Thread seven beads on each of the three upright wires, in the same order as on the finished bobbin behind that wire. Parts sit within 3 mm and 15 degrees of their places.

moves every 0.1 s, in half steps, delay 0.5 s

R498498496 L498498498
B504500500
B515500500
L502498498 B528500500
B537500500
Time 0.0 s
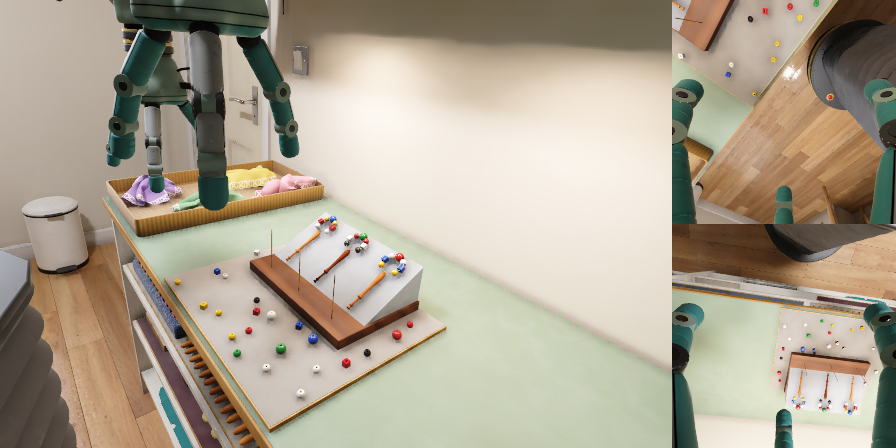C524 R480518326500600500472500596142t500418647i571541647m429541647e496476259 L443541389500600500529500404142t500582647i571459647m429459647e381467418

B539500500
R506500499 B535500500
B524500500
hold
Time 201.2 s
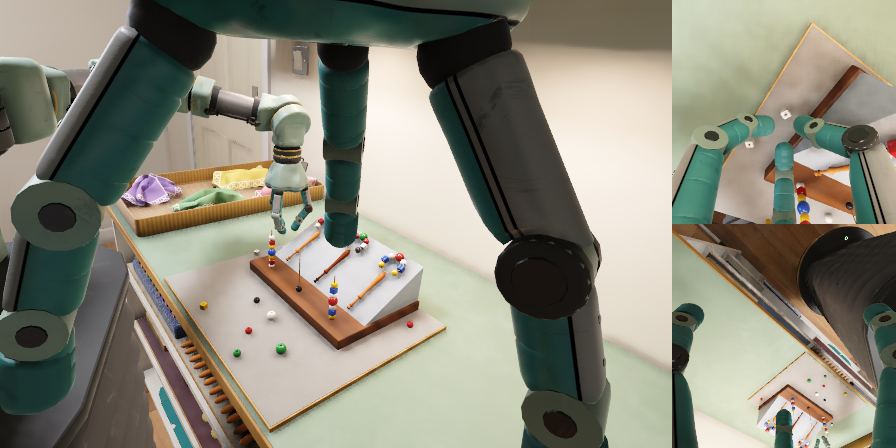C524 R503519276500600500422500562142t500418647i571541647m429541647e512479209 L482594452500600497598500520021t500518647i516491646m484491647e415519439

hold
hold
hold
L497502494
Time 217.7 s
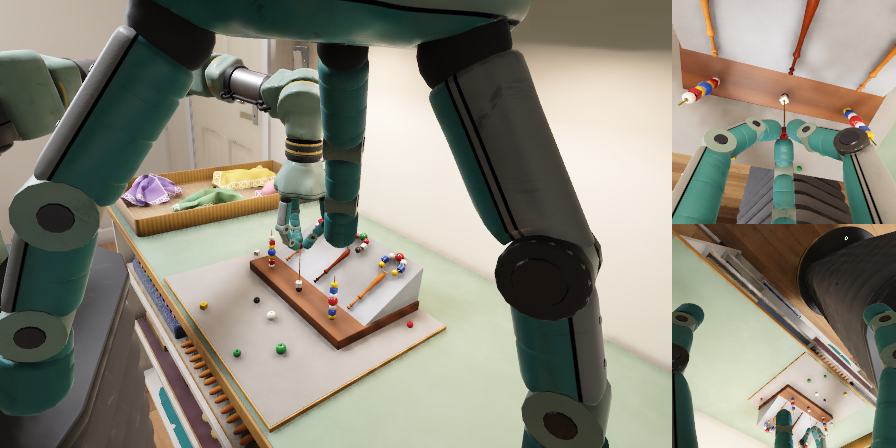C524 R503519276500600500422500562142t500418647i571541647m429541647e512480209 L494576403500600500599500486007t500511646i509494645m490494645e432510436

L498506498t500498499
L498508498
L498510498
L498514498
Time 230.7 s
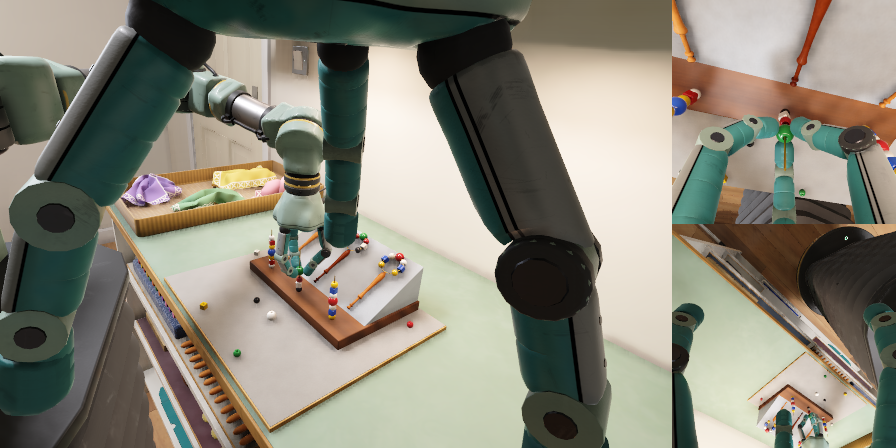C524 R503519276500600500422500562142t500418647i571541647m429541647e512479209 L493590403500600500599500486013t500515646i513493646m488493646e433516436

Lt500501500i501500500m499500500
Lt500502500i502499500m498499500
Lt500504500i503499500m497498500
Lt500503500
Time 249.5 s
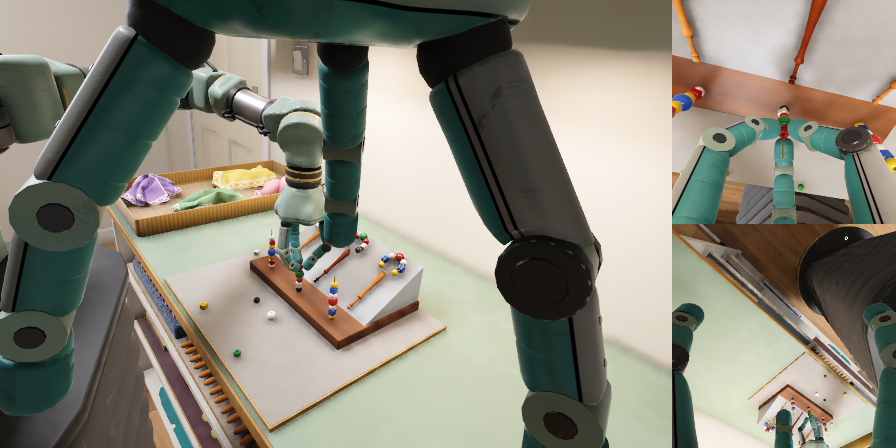C524 R503519276500600500422500562142t500418647i571541647m429541647e512479209 L494586403500600500599500486010t500513646i511494645m489494646e433515436

Lt500501500
hold
hold
L498492498
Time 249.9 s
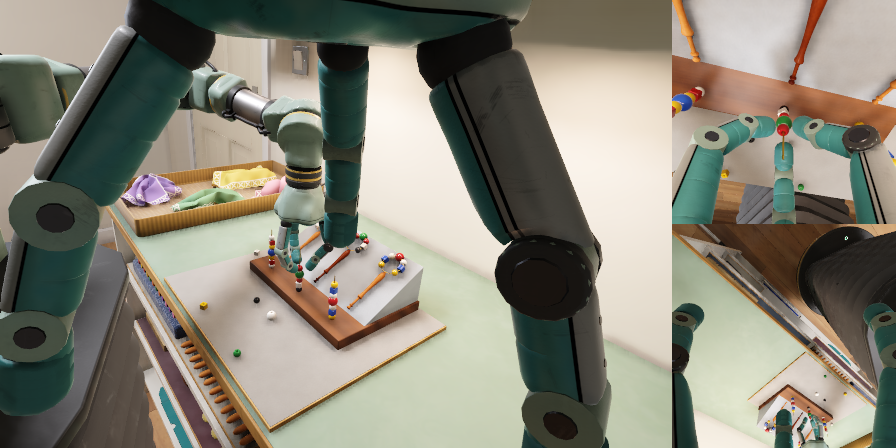C524 R503519276500600500422500562142t500418647i571541647m429541647e512479209 L494586403500600500599500486021t500518646i516491646m484491646e433515436

L498486498
L498474498
L500464498
L500448498
L496436501
L484434518500496500500
L471444540500490500500
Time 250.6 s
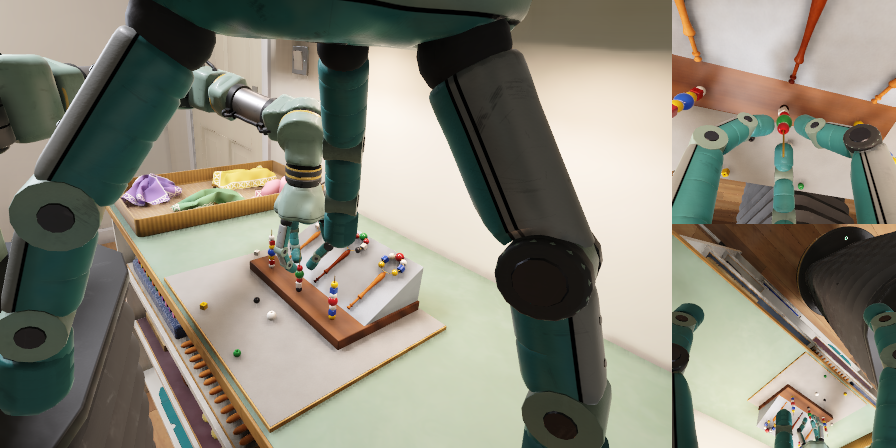C524 R503519276500600500422500562142t500418647i571541647m429541647e512479209 L494585403500600500599500486022t500519646i516491646m483490647e433514436

L454462564500486500500
L442478582500482500500
L435492595500482500500
L432500599500480500500
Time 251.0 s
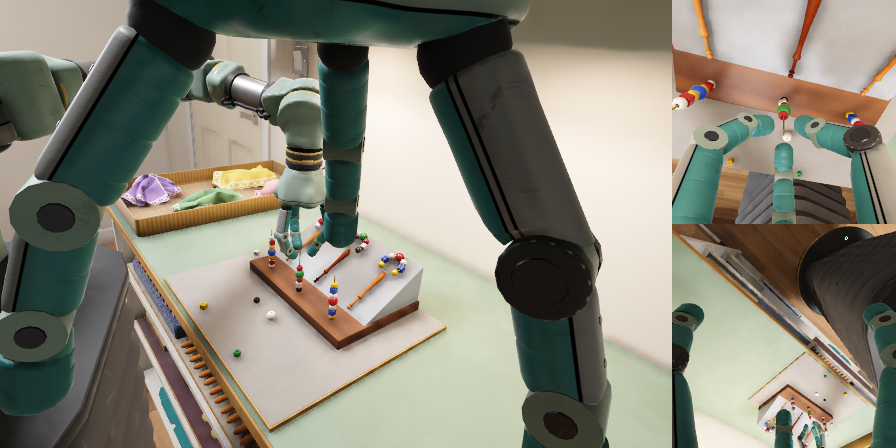C524 R503519276500600500422500562142t500418647i571541647m429541647e512479209 L494578403500600500599500486022t500519646i516491646m483490647e432511436

L434504597500480502500
L433504595502480502500
L437508591502482500500
L439516588502482500500
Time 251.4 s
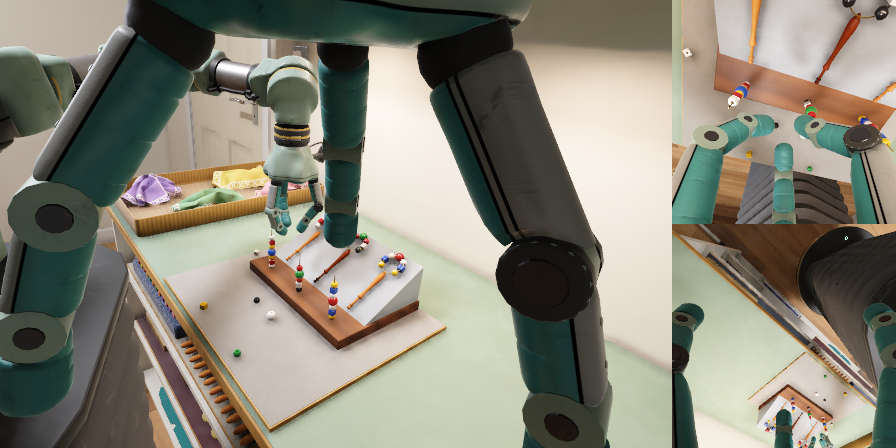C524 R503519276500600500422500562142t500418647i571541647m429541647e512479209 L486572416500600500600500495022t500519646i516491646m483490647e419510438

L445538577500480500500
L455562562500480500500
L469582540500480500500
L483590522502482500500
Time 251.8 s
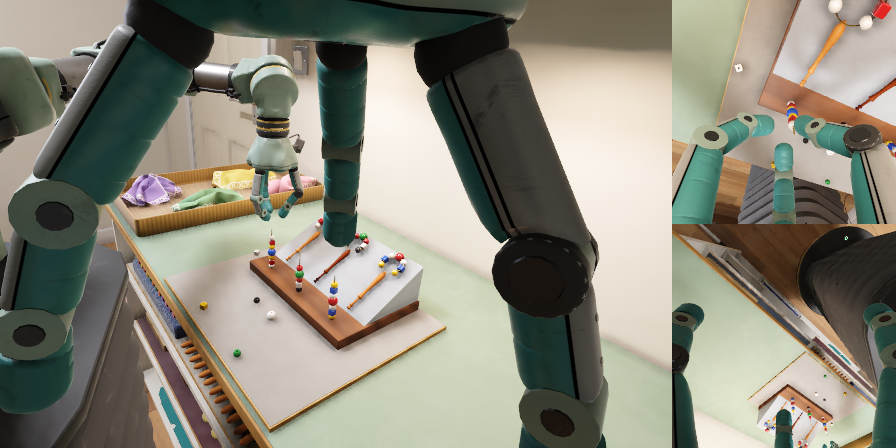C524 R503519276500600500422500562142t500418647i571541647m429541647e512479209 L475573432500600500600500506022t500519646i516491646m483490647e405512440

L493586507502484500500
L498578500502486500500
L499562496
L499548496
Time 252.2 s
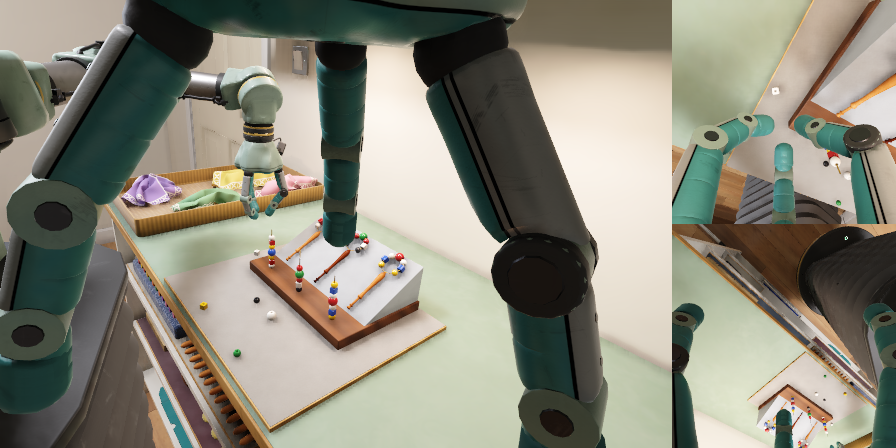C524 R503519276500600500422500562142t500418647i571541647m429541647e512479209 L468582443500600499599500517022t500519646i516491646m483490647e398516439

L500532498
L498518500
L498508500
L496504499
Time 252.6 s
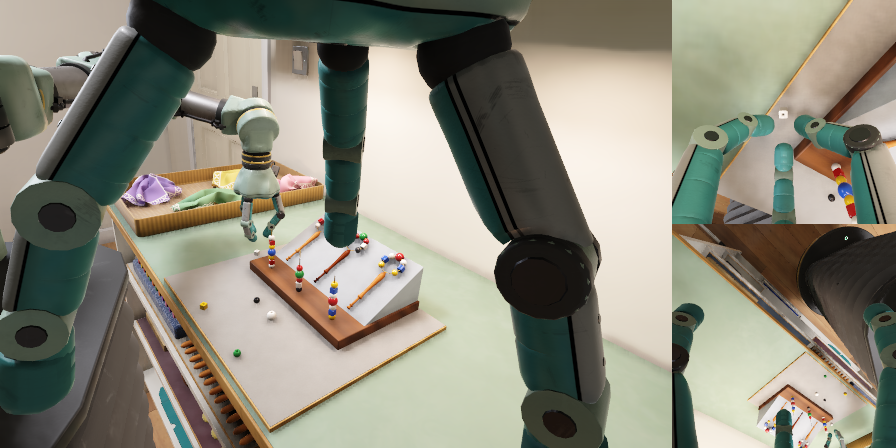C524 R503519276500600500422500562142t500418647i571541647m429541647e512479209 L467595444499600500597501525022t500519646i516491646m483490647e399518439

L498500498
hold
hold
hold
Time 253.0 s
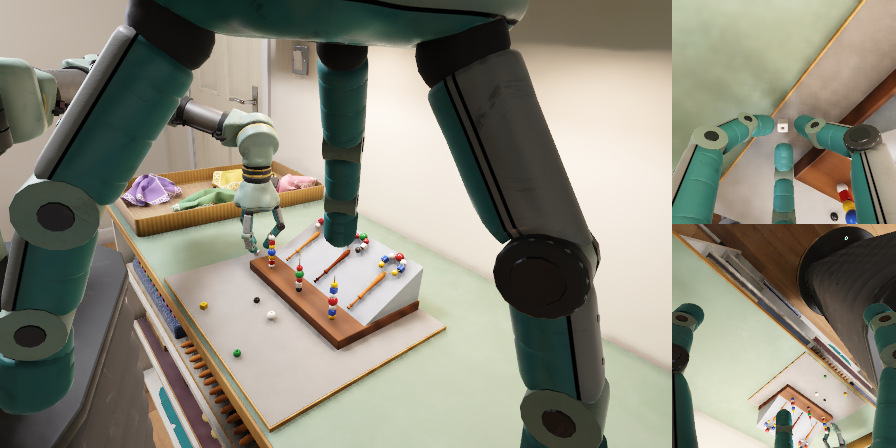C524 R503519276500600500422500562142t500418647i571541647m429541647e512479209 L467600445500600500597500525022t500519646i516491646m483490647e400519439

hold
L499496496
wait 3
L498500496
L498504496
L497508494
L498510496
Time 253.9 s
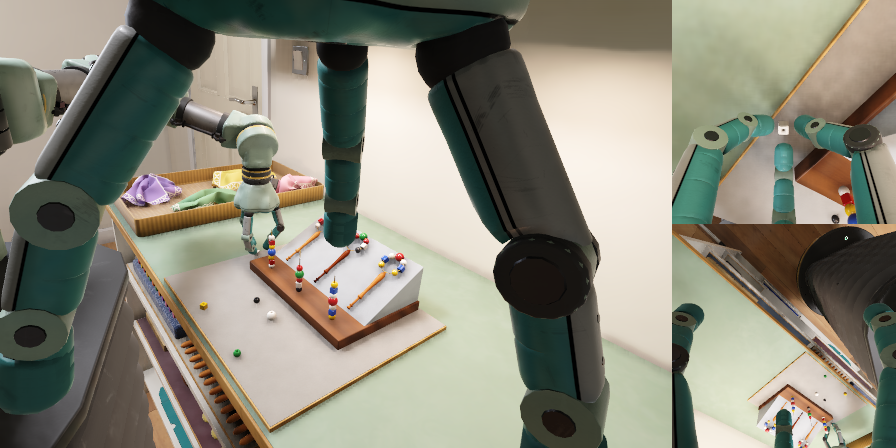C524 R503519276500600500422500562142t500418647i571541647m429541647e512479209 L467600445500600500597500525022t500519646i516491646m483490647e400520439

L498510496
L500508498
hold
hold
hold
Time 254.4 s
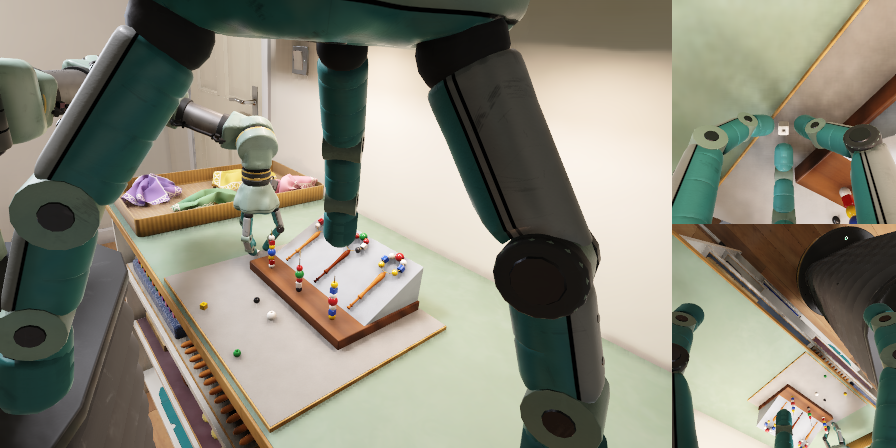C524 R503519276500600500422500562142t500418647i571541647m429541647e512479209 L467601444500600500597500525022t500519646i516491646m483490647e400520439

Lt500496500i497502500m504502500
Lt500495500i496502500m504503500
Li496502500m504503500
L498498498t500495500i496502500m505503500
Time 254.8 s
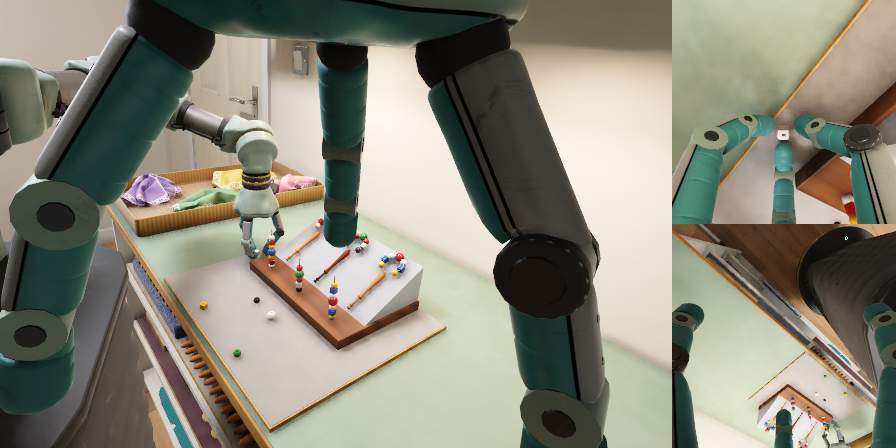C524 R503519276500600500422500562142t500418647i571541647m429541647e512479209 L467603444500600500597500525022t500519646i516491646m483490647e401520439

Lt500499499i498501499m502501499
Lt500497499i496503498m505503498
hold
Lt500496499i496502498
hold
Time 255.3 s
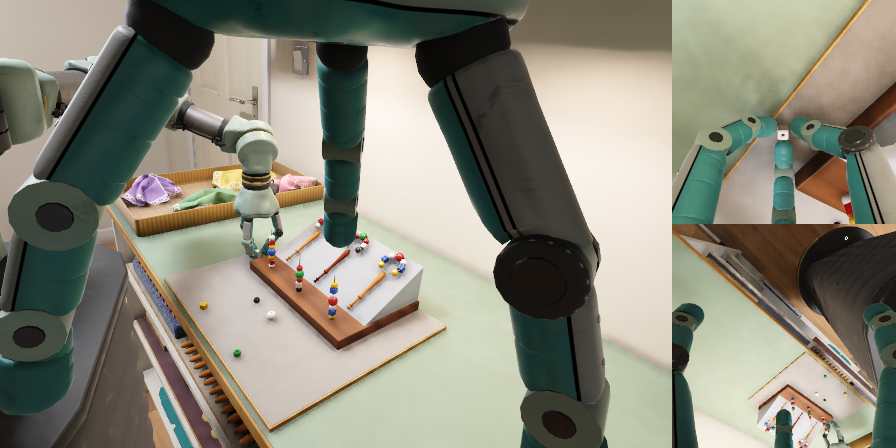C524 R503519276500600500422500562142t500418647i571541647m429541647e512479209 L467603444500600500597500525014t500514646i513493647m487493647e401520439

hold
L500490498
L500482498
L499466496
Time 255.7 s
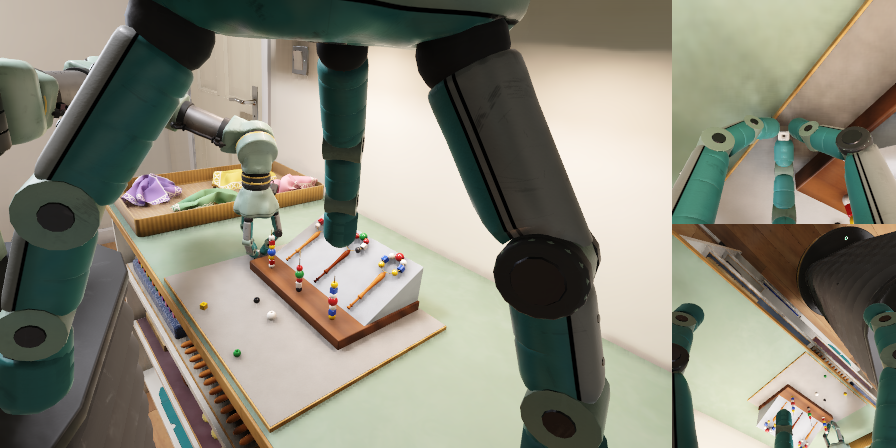C524 R503519276500600500422500562142t500418647i571541647m429541647e512479209 L467603444500600500597500525010t500513646i512494646m489494646e401520439

L499452494
L501434494
L503418492
L510406481500504500500
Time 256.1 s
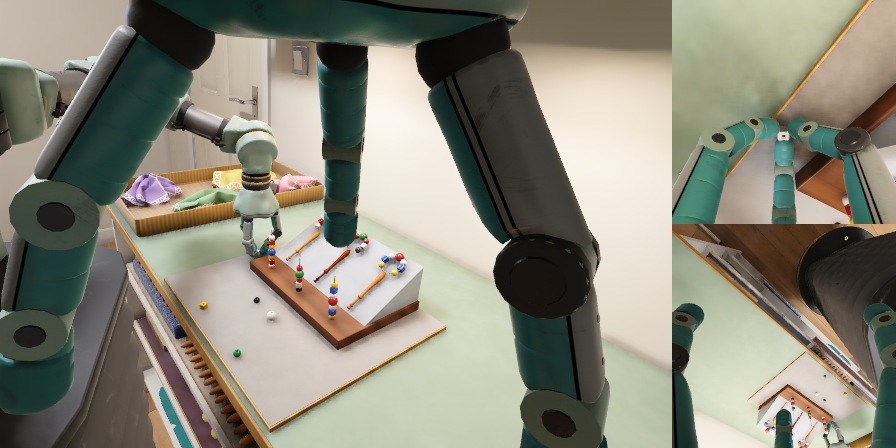C524 R503519276500600500422500562142t500418647i571541647m429541647e512479209 L467603444500600500597500525010t500513646i511493646m489494646e400520439

L516398470500508500500
Re498500502 L527400458500512500500e524470501
L534406451500516500500i497503499
L540426436500518502500
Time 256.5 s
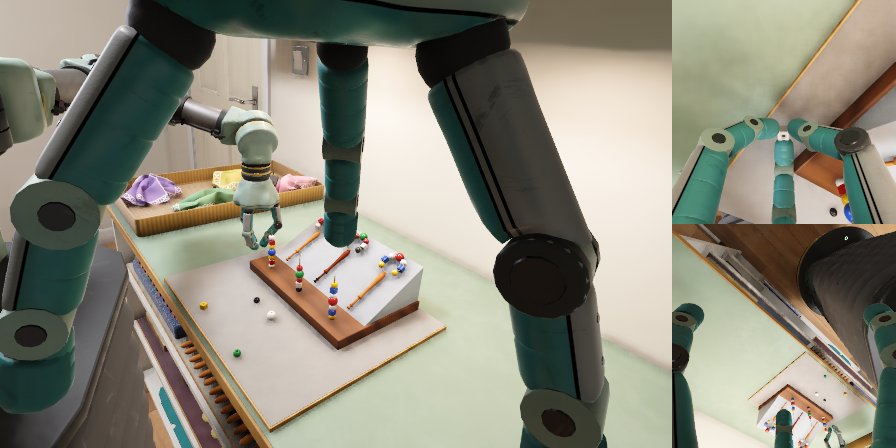C524 R503519276500600500422500562142t500418647i571541647m429541647e512479209 L467597444500600500597500525010t500513646i511493646m489494646e399519439

L545448426500520502500
L550470415500520502500
L553484413500520500500
L555492410498520500500
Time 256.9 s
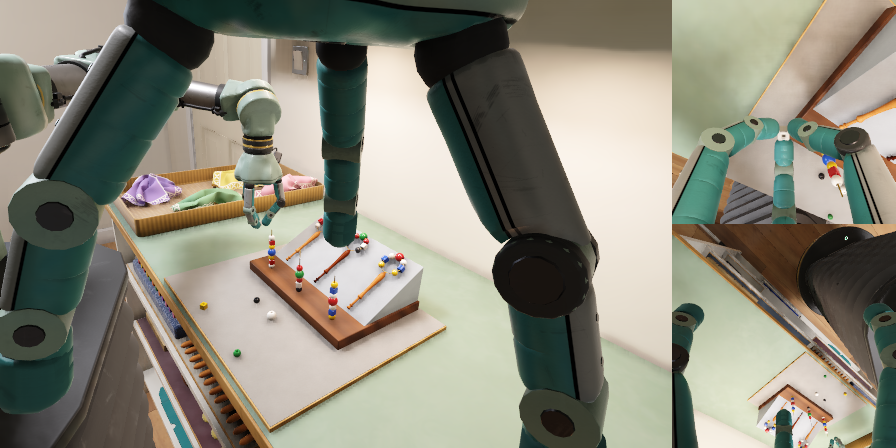C524 R503519276500600500422500562142t500418647i571541647m429541647e512479209 L470582440500600500598500522010t500513646i511493646m489494646e399516439

L557494410498520500500
L554496415498522500500
L550496421500520498500
L542498430500520498500
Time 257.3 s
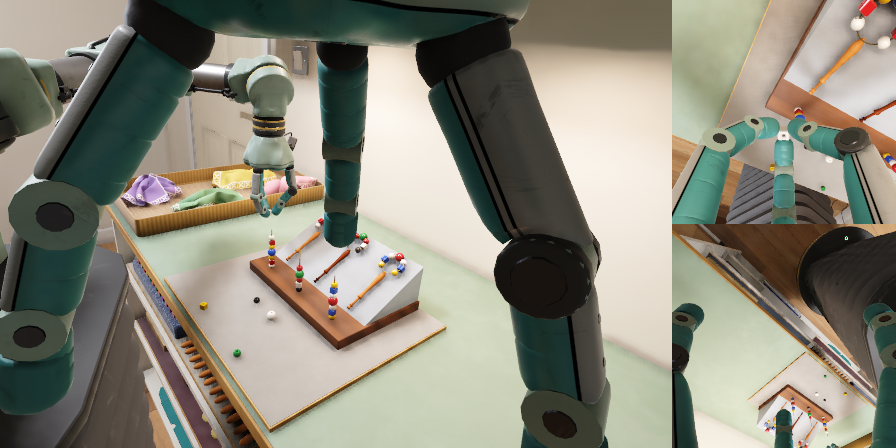C524 R503519276500600500422500562142t500418647i571541647m429541647e512479209 L477572430500600500599500511010t500513646i512493647m489494646e407511439

L537500439500520498500
L528508452500518500500
L520516465500512500500
L510520481
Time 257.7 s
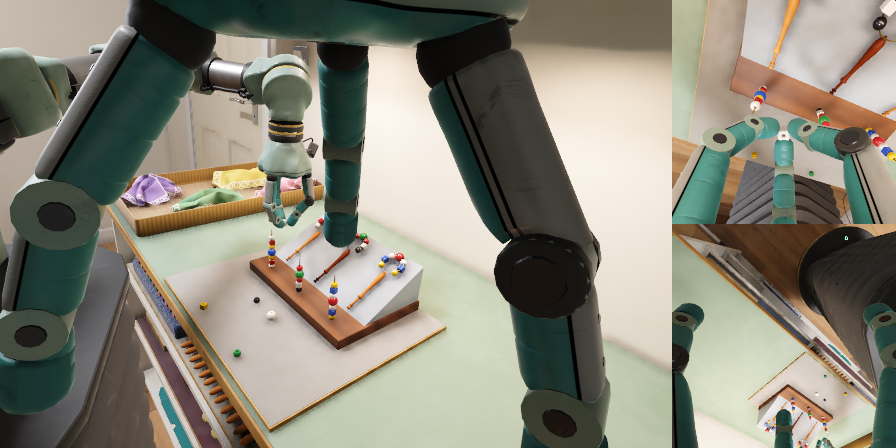C524 R503519276500600500422500562142t500418647i571541647m429541647e512479209 L486571416499600500600501500010t500513646i512493647m489494646e420509438

L503514492
L499508496500502498500
Li496503498m503501499
hold
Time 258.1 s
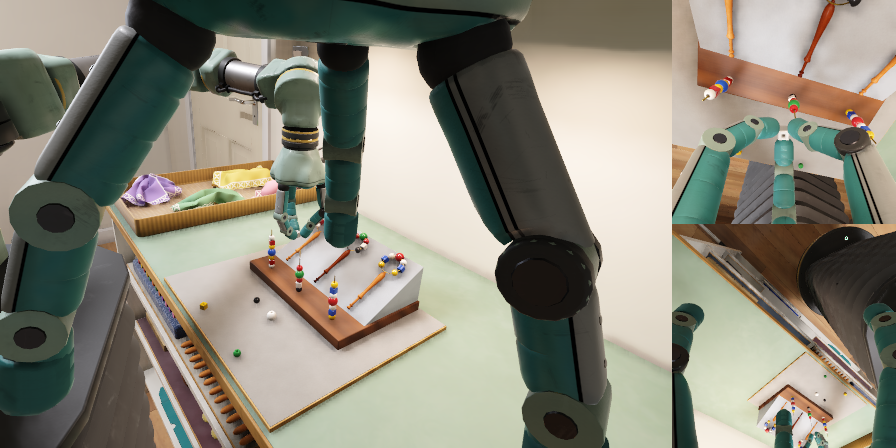C524 R503519276500600500422500562142t500418647i571541647m429541647e512479209 L493572405500600500599500489010t500513646i512493647m489494646e429508436

hold
hold
hold
L498498498
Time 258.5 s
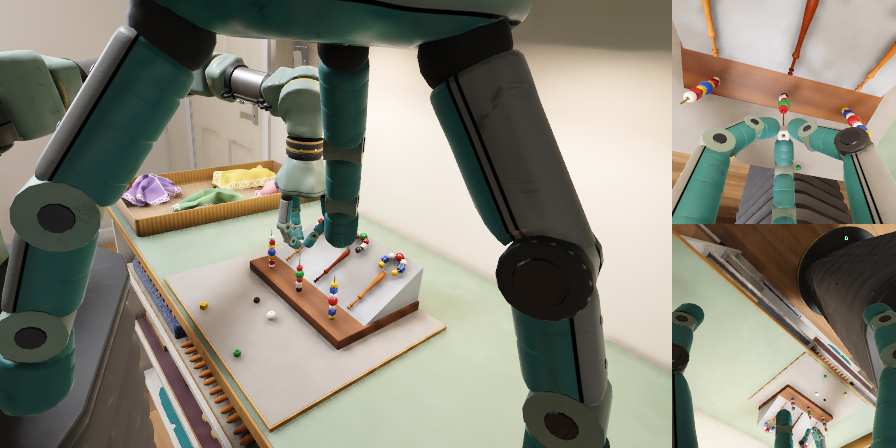C524 R503519276500600500422500562142t500418647i571541647m429541647e512479209 L494575403500600500599500486010t500513646i512493647m489494646e432510436

hold
L498498500
L498498500
hold
L498498498
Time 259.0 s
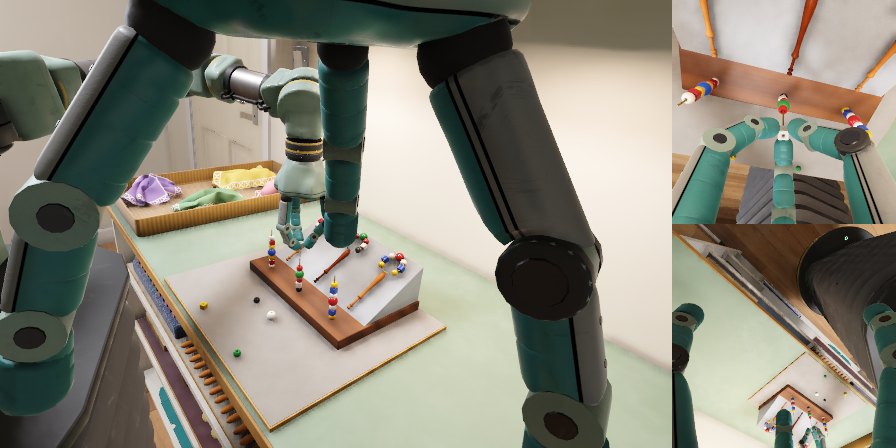C524 R503519276500600500422500562142t500418647i571541647m429541647e512479209 L494575403500600500599500486010t500513646i512493647m489493647e432510436

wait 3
L499498496m502502499
L499500496
L501502496
L501504496
L500506498
L498508498
L496508499
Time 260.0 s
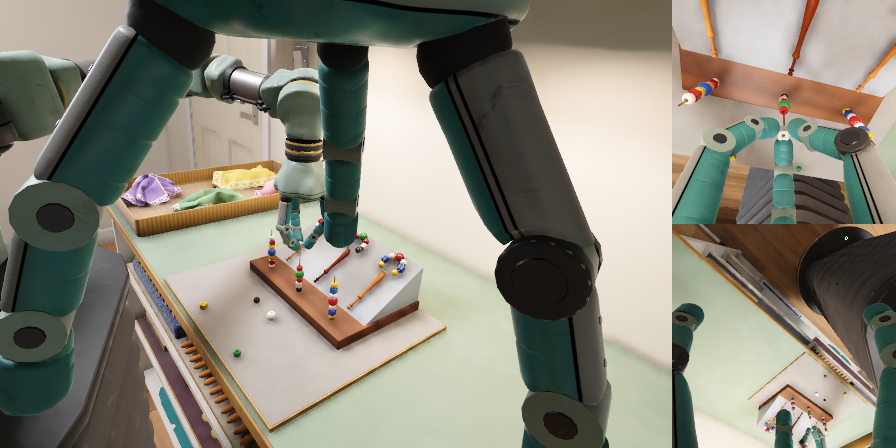C524 R503519276500600500422500562142t500418647i571541647m429541647e512479209 L494576403500600500599500486010t500513646i511494647m489494647e431510436

L496510499
L498514496
L498518498e510502497
L498520498
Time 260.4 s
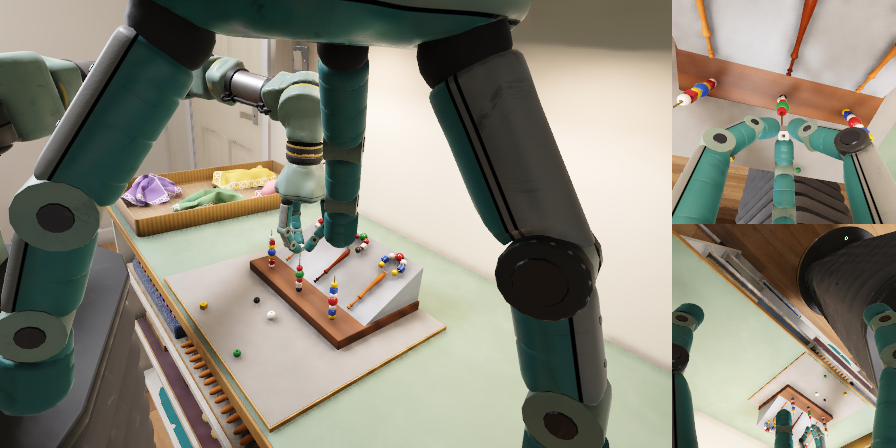C524 R503519276500600500422500562142t500418647i571541647m429541647e512479209 L494577403500600500599500486010t500513646i511494647m489494647e432511435

L500520498
L499520496
L500516498
L500512498
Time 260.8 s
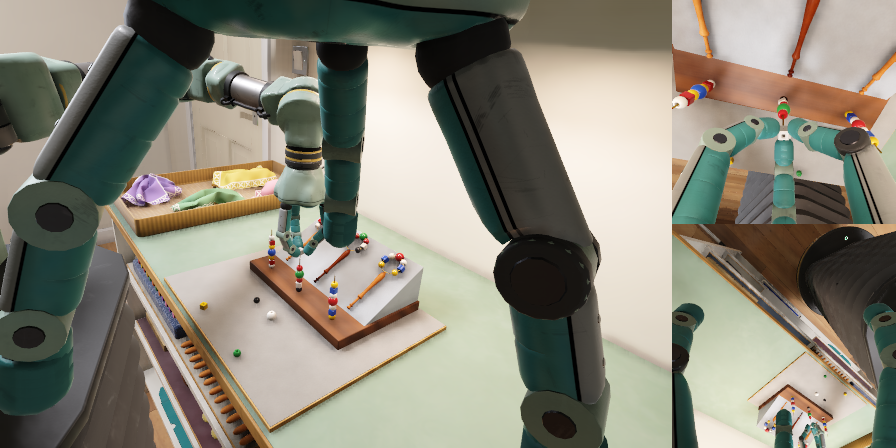C524 R503519276500600500422500562142t500418647i571541647m429541647e512479209 L494579403500600500599500486010t500513646i511494647m489494647e432511436

L500508498
hold
hold
hold
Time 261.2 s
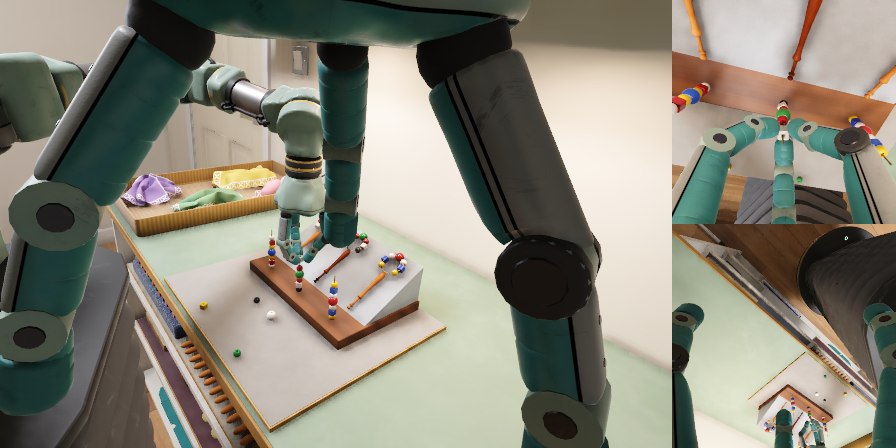C524 R503519276500600500422500562142t500418647i571541647m429541647e512479209 L494583403500600500599500486010t500512646i512493647m489494647e432512436

Lt500498499i497502498m501502499
Lt500499500i499501500m500501500
Lt500501500i501500500m499500500
Lt500502500i502499500m498499500
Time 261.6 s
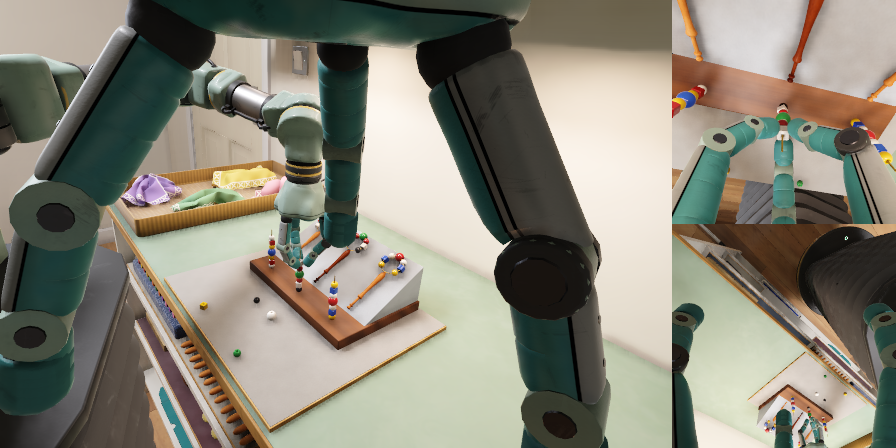C524 R503519276500600500422500562142t500418647i571541647m429541647e512479209 L494584403500600500599500486010t500512646i512493647m489494647e433513435

Lt500504500i503498500m497498500
Lt500505500i504498500m496497500
Lt500505500m496497500
hold
Lm498499500
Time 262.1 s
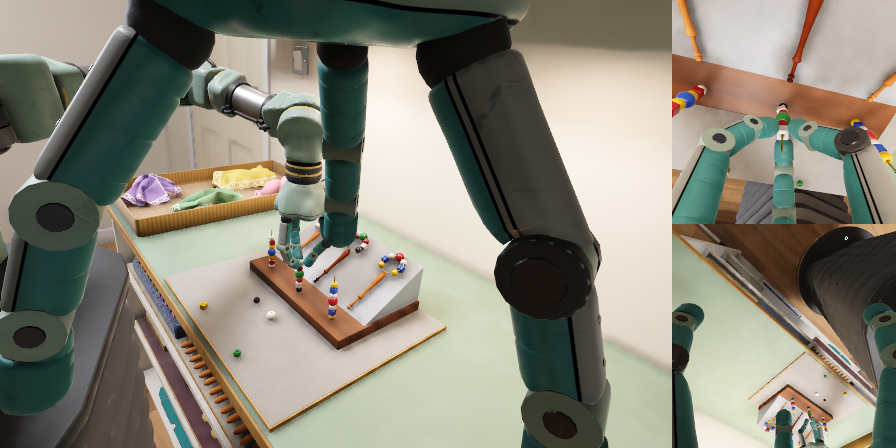C524 R503519276500600500422500562142t500418647i571541647m429541647e512479209 L494584403500600500599500486012t500513647i513493647m489493647e433513435

hold
hold
hold
L498488498
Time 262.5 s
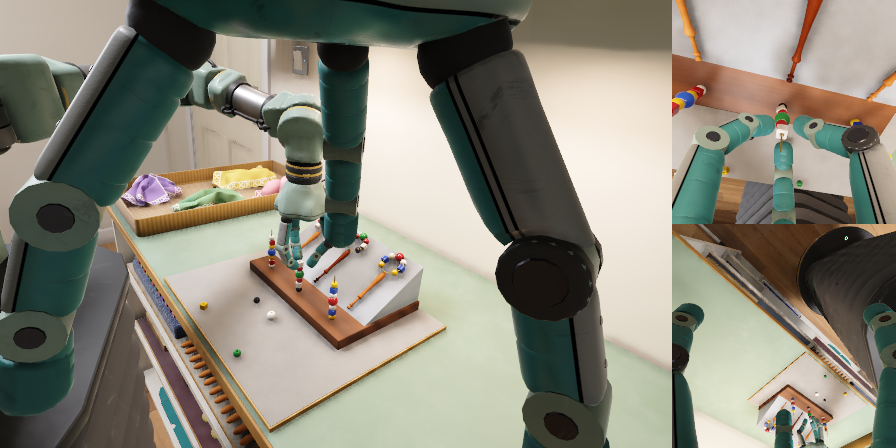C524 R503519276500600500422500562142t500418647i571541647m429541647e512479209 L494584403500600500599500486021t500519647i516491647m485491647e433513435

L500478498
L500456498
L496438499
L475432495500502500500
L448442488500504502500t500499500i498501500m501501500
L417468482500506502500t500497499i495503498m504503498
L400498478500506500500t500499500i499500500m500501500
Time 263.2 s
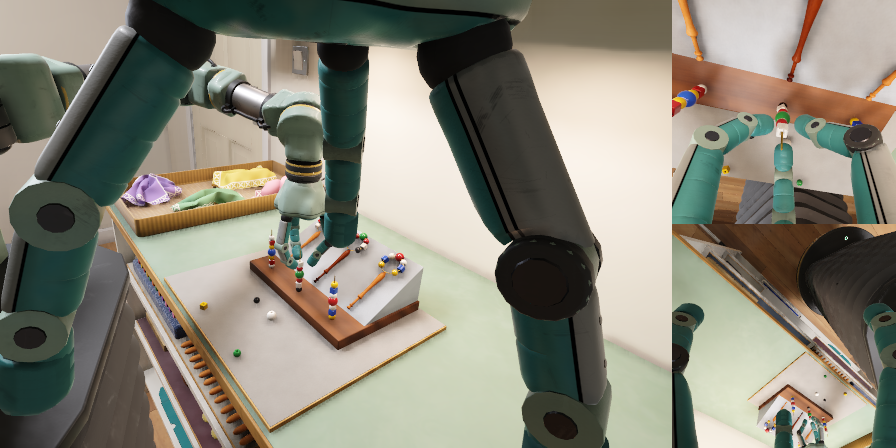C524 R503519276500600500422500562142t500418647i571541647m429541647e512479209 L494583403500600500599500486023t500519647i517491647m483490647e433513435

L409538481500506500500m500501500
L430570485500506500500m499499501
L459596491500508502500
L477608495500508502500
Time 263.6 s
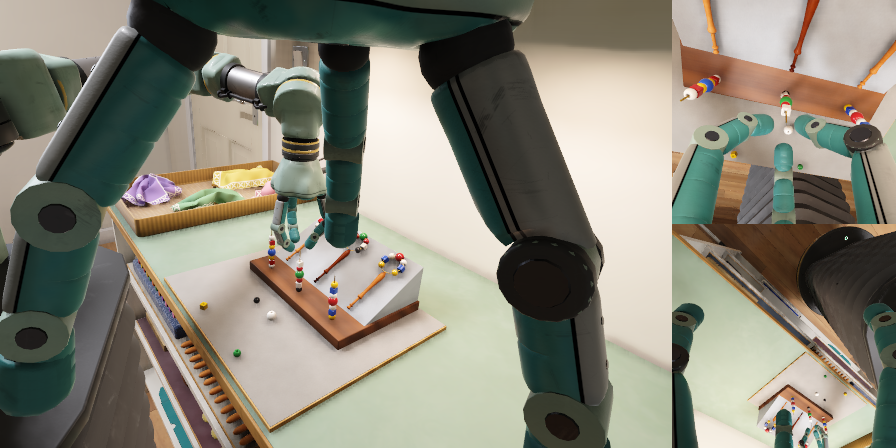C524 R503519276500600500422500562142t500418647i571541647m429541647e512479209 L491574402500600500599500485023t500519647i517491647m484490647e429509436

L492604499
L496590501500504500500
L498562500
L498538498500502498500
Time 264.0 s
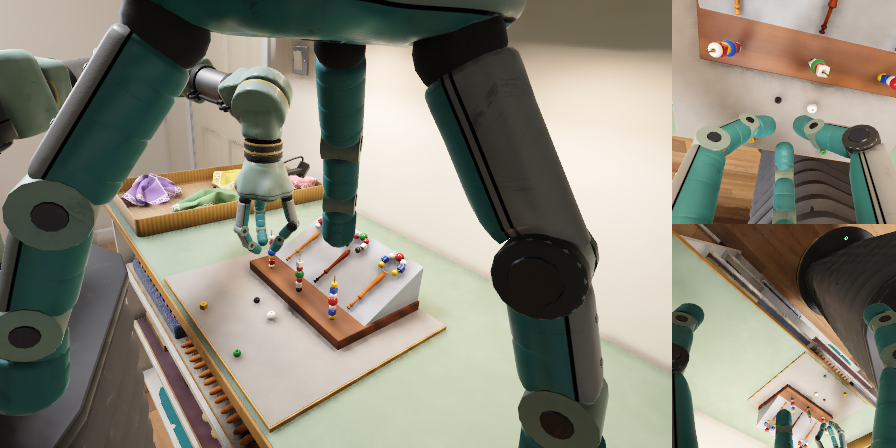C524 R503519276500600500422500562142t500418647i571541647m429541647e512479209 L476580400500600500598500481020t500518646i515491647m484491647e418513439

L498520496
L499510496
hold
hold
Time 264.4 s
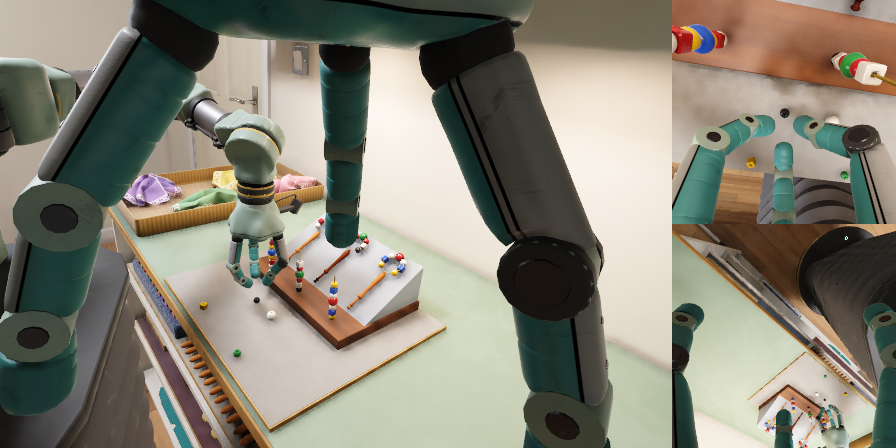C524 R503519276500600500422500562142t500418647i571541647m429541647e512479209 L475595400499600500598501478020t500518646i515491647m484491647e419519439

hold
hold
L498500498
L498506498
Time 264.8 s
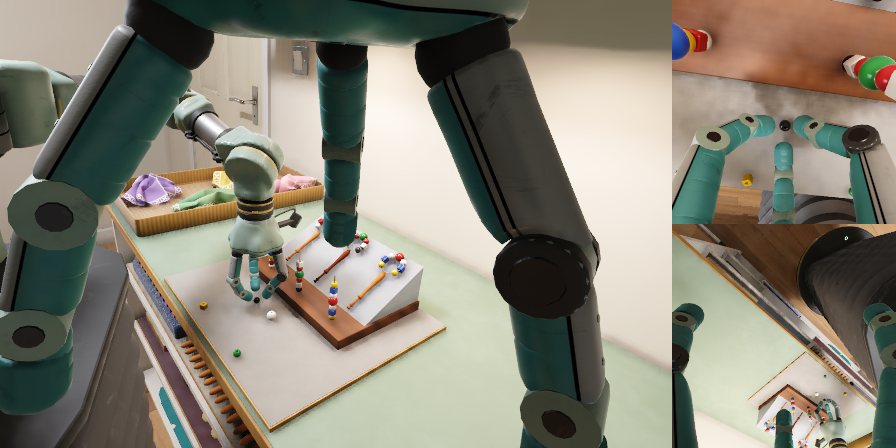C524 R503519276500600500422500562142t500418647i571541647m429541647e512479209 L475600400500600500597500477020t500518646i515491647m484491647e420521439

L500510498
L500514498e512500498
L500512498
hold
L500502498
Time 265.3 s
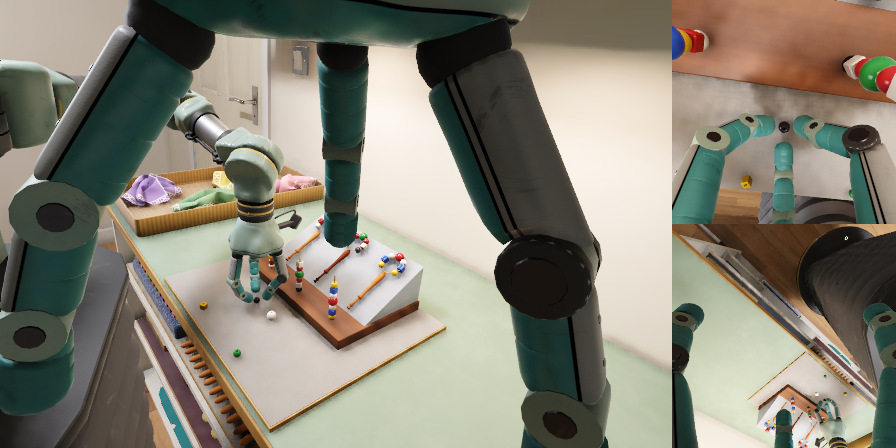C524 R503519276500600500422500562142t500418647i571541647m429541647e512479209 L475601399500600500597500477020t500518646i515491647m484491647e420521438

hold
hold
Lt500496500i496503500m503503500
Lt500495500m504503500
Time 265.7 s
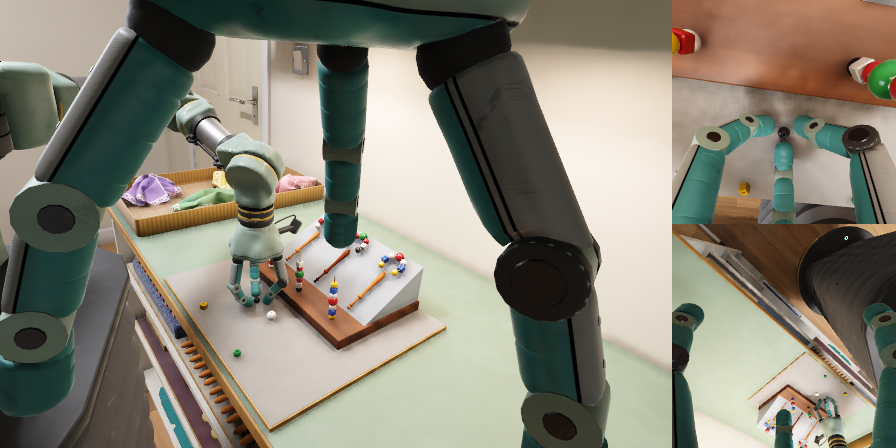C524 R503519276500600500422500562142t500418647i571541647m429541647e512479209 L475603399500600500597500477020t500518646i515491647m484491647e421521438

Lt500495500i495503500m504503500
Lt500498499i497502499m503502499
Lt500497499i495503498m505503498
Lt500497499
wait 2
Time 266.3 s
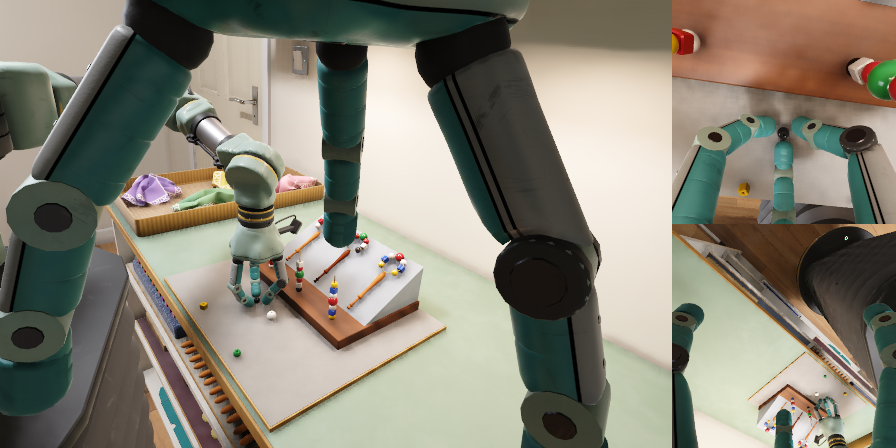C524 R503519276500600500422500562142t500418647i571541647m429541647e512479209 L475603399500600500597500477014t500515647i513492647m487492647e421521438

hold
L496492501
L496482501
L496464499
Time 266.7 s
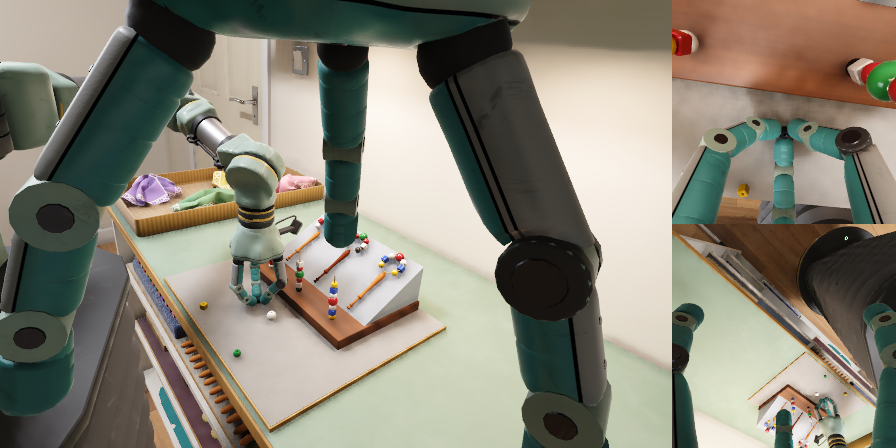C524 R503519276500600500422500562142t500418647i571541647m429541647e512479209 L475603399500600500597500477007t500512646i510494646m490494646e421521438

L498446496
L499428496500498500500
L502414498
L502406500500496500500
L500402500500494500500
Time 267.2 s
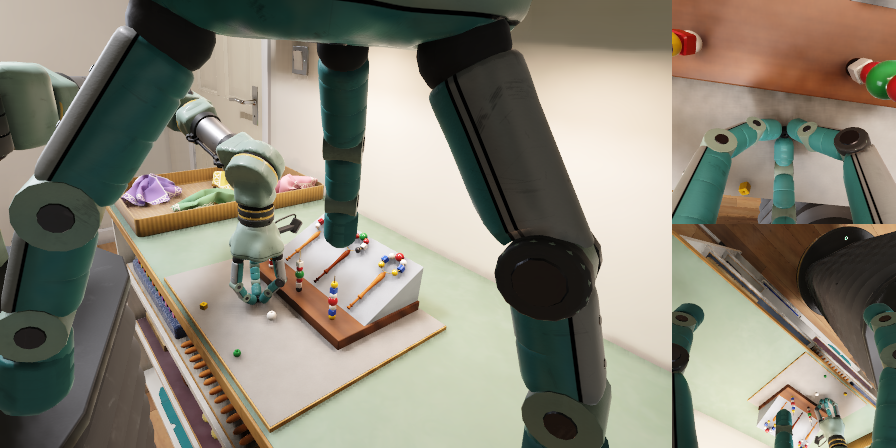C524 R503519276500600500422500562142t500418647i571541647m429541647e512479209 L475601400500600500597500477007t500512646i510494646m490494646e420521438

L508404501
L521412503500494502500t500498499
L543432509500494502500
L566456514
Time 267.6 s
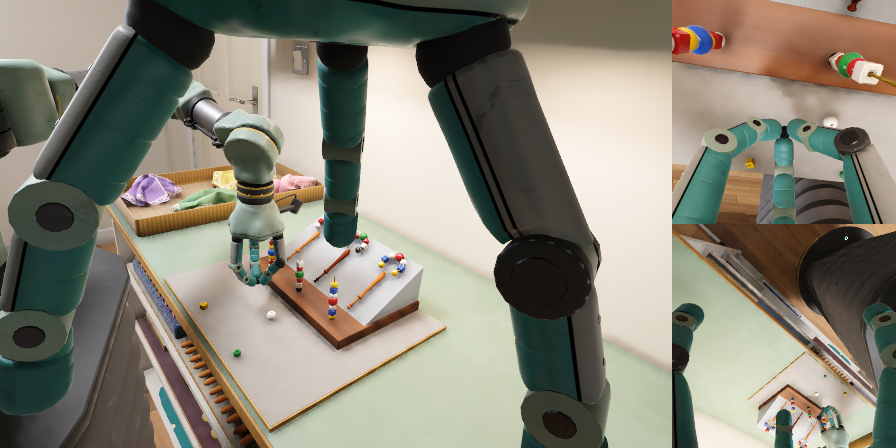C524 R503519276500600500422500562142t500418647i571541647m429541647e512479209 L475589399500600500598500478007t500512646i510494646m490494646e418516439

L576476515500494500500
L574488511
L559502507500494500500
L543512505e543496489
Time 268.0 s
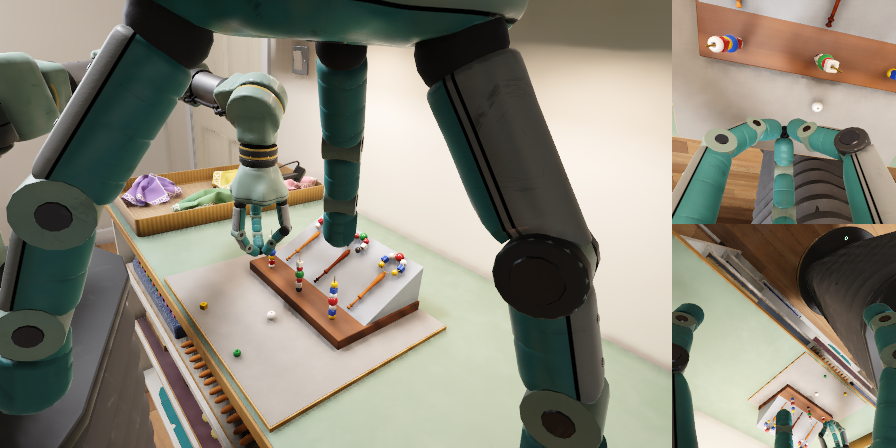C524 R503519276500600500422500562142t500418647i571541647m429541647e512479209 L478575400500600500598500481007t500512646i510494646m490494646e419511438

L525516503
L510514501
L502508500
L500504500
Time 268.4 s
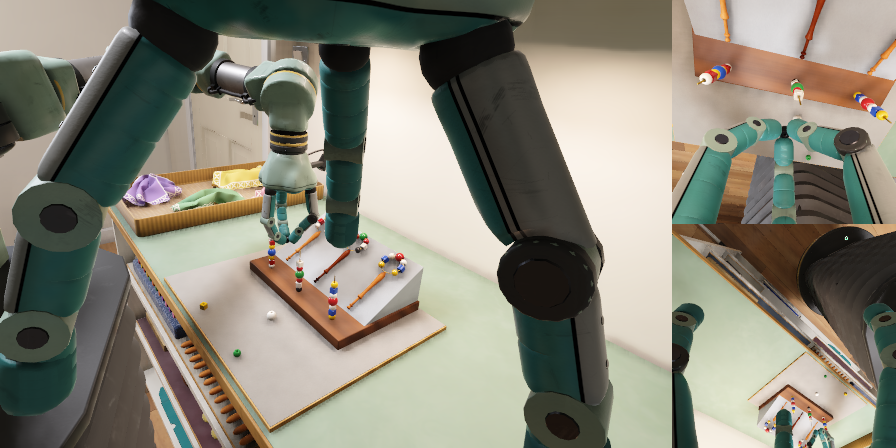C524 R503519276500600500422500562142t500418647i571541647m429541647e512479209 L490573402499600500599501484007t500512646i510494646m490494646e429509436

hold
L498500498
hold
hold
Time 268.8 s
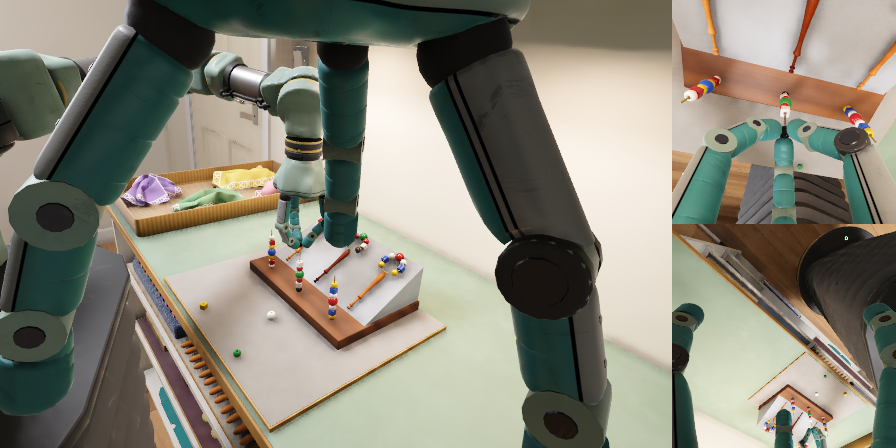C524 R503519276500600500422500562142t500418647i571541647m429541647e512479209 L493575403499600500599501485007t500512646i510494646m490494646e431509435

hold
hold
L500496498
hold
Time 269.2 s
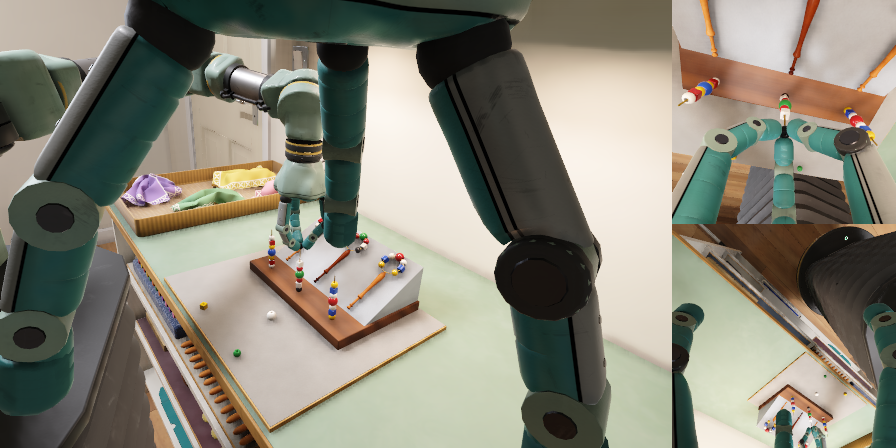C524 R503519276500600500422500562142t500418647i571541647m429541647e512479209 L493576403499600500599500485007t500512646i510494646m490494646e431509435

L500498500
hold
L498502500
L498504498
L498506498
L498510498
L498512498
L498514498
L498516498
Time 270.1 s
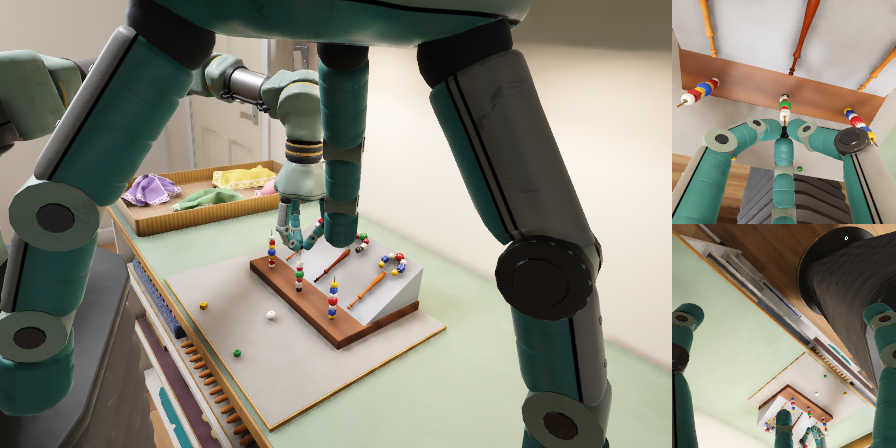C524 R503519276500600500422500562142t500418647i571541647m429541647e512479209 L494576403500600500599500485007t500512646i510494646m490494646e432509435

L498514498
L499512496
hold
hold
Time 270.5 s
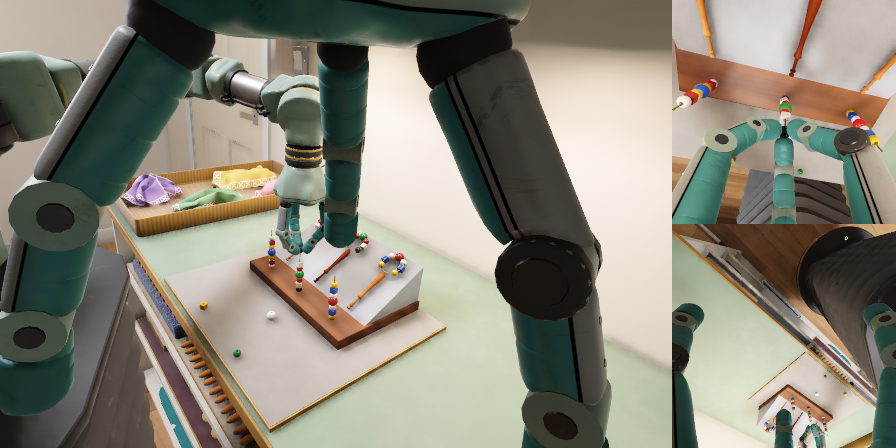C524 R503519276500600500422500562142t500418647i571541647m429541647e512479209 L494578403499600500599501485007t500512646i510494646m490494646e432510436

hold
hold
Lt500499499i499500499m501501499
Lt500501500i499500500m501500500
